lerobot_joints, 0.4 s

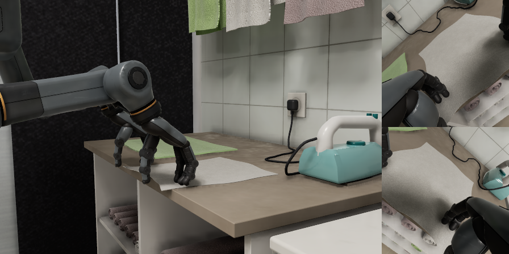R joints -27 18 -14 128 3 -70 16, 381 -260 882, -13 -1 -99, 99 0 -13, 60, tips 17 8 123, 27 85 125, 6 85 125, -16 85 121. L joints 15 15 -69 107 -10 -90 73, 382 -62 882, -13 1 -99, -99 1 13, 60, tips 17 -8 124, 27 -85 125, 6 -85 124, -16 -85 121. Torso joints 774. Camera 63 -979 1072, 47 88 -10, 88 -47 -1
{"right_j1.pos": -26.6, "right_j2.pos": 18.3, "right_j3.pos": -14.4, "right_j4.pos": 128.5, "right_j5.pos": 3.1, "right_j6.pos": -69.8, "right_j7.pos": 15.9, "right_grip.pos": 63, "right_thumb_x.pos": 17.2, "right_thumb_y.pos": 8.3, "right_thumb_z.pos": 123.3, "right_index_x.pos": 27.1, "right_index_y.pos": 85.4, "right_index_z.pos": 125.2, "right_middle_x.pos": 5.6, "right_middle_y.pos": 85.1, "right_middle_z.pos": 125.0, "right_ring_x.pos": -16.0, "right_ring_y.pos": 84.9, "right_ring_z.pos": 121.2, "left_j1.pos": 14.8, "left_j2.pos": 14.6, "left_j3.pos": -69.0, "left_j4.pos": 106.9, "left_j5.pos": -9.5, "left_j6.pos": -89.6, "left_j7.pos": 73.0, "left_grip.pos": 63, "left_thumb_x.pos": 16.8, "left_thumb_y.pos": -8.2, "left_thumb_z.pos": 124.0, "left_index_x.pos": 27.1, "left_index_y.pos": -85.1, "left_index_z.pos": 124.7, "left_middle_x.pos": 5.6, "left_middle_y.pos": -84.9, "left_middle_z.pos": 124.5, "left_ring_x.pos": -16.0, "left_ring_y.pos": -85.0, "left_ring_z.pos": 121.1, "t1.pos": 774.3}

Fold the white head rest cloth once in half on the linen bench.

{"right_j1.pos": -29.5, "right_j2.pos": 18.4, "right_j3.pos": -14.8, "right_j4.pos": 130.2, "right_j5.pos": 2.6, "right_j6.pos": -69.3, "right_j7.pos": 15.7, "right_grip.pos": 61, "right_thumb_x.pos": 16.9, "right_thumb_y.pos": 7.7, "right_thumb_z.pos": 123.2, "right_index_x.pos": 27.1, "right_index_y.pos": 83.4, "right_index_z.pos": 124.2, "right_middle_x.pos": 5.6, "right_middle_y.pos": 83.8, "right_middle_z.pos": 124.0, "right_ring_x.pos": -16.3, "right_ring_y.pos": 85.1, "right_ring_z.pos": 121.2, "left_j1.pos": 13.0, "left_j2.pos": 15.0, "left_j3.pos": -70.5, "left_j4.pos": 108.6, "left_j5.pos": -11.0, "left_j6.pos": -90.7, "left_j7.pos": 73.6, "left_grip.pos": 63, "left_thumb_x.pos": 16.9, "left_thumb_y.pos": -8.0, "left_thumb_z.pos": 124.0, "left_index_x.pos": 27.1, "left_index_y.pos": -83.8, "left_index_z.pos": 124.8, "left_middle_x.pos": 5.6, "left_middle_y.pos": -84.5, "left_middle_z.pos": 124.6, "left_ring_x.pos": -16.3, "left_ring_y.pos": -84.8, "left_ring_z.pos": 121.1, "t1.pos": 774.1}
